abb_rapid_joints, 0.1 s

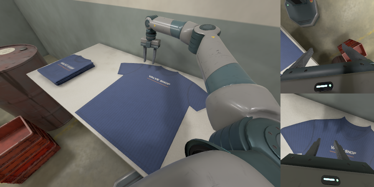R joints 97 41 -99 54 -82 90 -112, 751 -448 910, -1 1 -100, -81 -58 0, 59. L joints -21 128 27 117 122 -76 39, 477 383 1054, 0 0 -100, 0 100 0, 128. Torso joints 618. Base. Head -28 47. Camera 126 -37 1343, 60 -32 -73, -47 -88 0
T_ROB_R: MoveAbsJ [97.1,40.9,-99.2,54.5,-82.4,89.5,-112.5], vmax, fine, tool0;
T_ROB_R: g_MoveTo 59.0;
T_ROB_L: MoveAbsJ [-21.2,127.8,27.4,116.7,122.2,-75.9,38.8], vmax, fine, tool0;
T_ROB_L: g_MoveTo 128.0;
Set_torso [618.1];
Set_base [0.0,0.0,0.0];
Set_head [-27.9,47.0];

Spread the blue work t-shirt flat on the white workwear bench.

T_ROB_R: MoveAbsJ [94.0,36.5,-99.2,40.0,-82.8,88.1,-117.2], vmax, fine, tool0;
T_ROB_R: g_MoveTo 57.5;
